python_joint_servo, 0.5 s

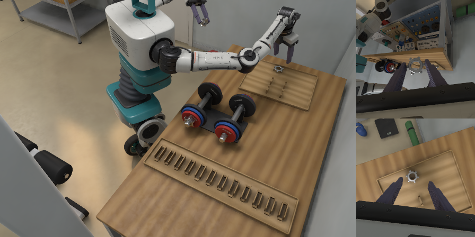R joints 84 34 -63 56 66 -93 19, 664 -330 116, 26 -1 -96, -2 -100 1, 76. L joints 60 34 -33 57 -72 103 -62, 540 181 113, -15 -84 -52, 96 -1 -26, 55. Torso joints 329. Base. Camera -409 -1016 988, 35 55 -76, 84 -55 -1
right.servo_j([1.467, 0.593, -1.092, 0.982, 1.159, -1.617, 0.323])
right.gripper.move(0.076)
left.servo_j([1.044, 0.596, -0.577, 0.996, -1.264, 1.789, -1.090])
left.gripper.move(0.055)
torso.move(0.329)
base.move(0.000, 0.000, 0.000)

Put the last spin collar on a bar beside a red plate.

right.servo_j([1.353, 0.562, -1.094, 0.938, 1.126, -1.487, 0.299])
left.servo_j([1.043, 0.597, -0.577, 0.997, -1.262, 1.789, -1.089])
left.gripper.move(0.045)
